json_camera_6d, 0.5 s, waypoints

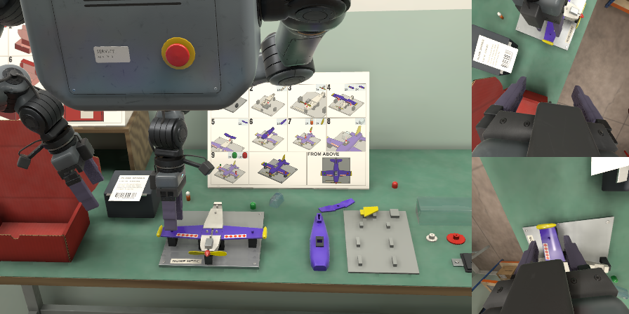R -143 144 1496, 3 95 30, 12 -30 95, 53. L -308 72 1409, 39 78 49, 8 50 -86, 94. Base. Camera 1737, -5 -86 -50
{"right": {"position": [-0.143, 0.144, 1.496], "rotation": [-0.992, -0.008, 0.125, 0.122, -0.297, 0.947], "gripper": 0.053}, "left": {"position": [-0.308, 0.072, 1.409], "rotation": [0.917, -0.374, -0.136, 0.076, 0.500, -0.863], "gripper": 0.094}, "base": [0.000, 0.000, 0.000]}

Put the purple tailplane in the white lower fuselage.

{"right": {"position": [0.040, 0.087, 1.531], "rotation": [-0.997, 0.074, -0.020, -0.048, -0.396, 0.917], "gripper": 0.040}, "left": {"position": [-0.308, 0.072, 1.409], "rotation": [0.917, -0.374, -0.136, 0.076, 0.500, -0.863], "gripper": 0.094}, "base": [0.000, 0.000, 0.000]}
